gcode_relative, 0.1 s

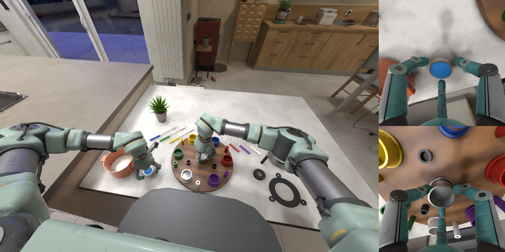R 471 3 55, 0 0 -100, -78 -62 0, 48, tips 0 -32 146, 28 17 146, -28 16 146. L 358 261 34, 0 0 -100, 11 -99 0, 62, tips 0 39 146, 33 -19 146, -34 -20 147. Base. Camera 106 15 666, 68 11 -73, 16 -99 0

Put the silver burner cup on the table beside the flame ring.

T1 G91 G1 X-4.3 Y-11.3 Z13.9 A0.0 B0.0 C0.0 S33.9
T2 G91 G1 X0.0 Y0.0 Z0.0 A0.0 B0.0 C0.0 S61.9
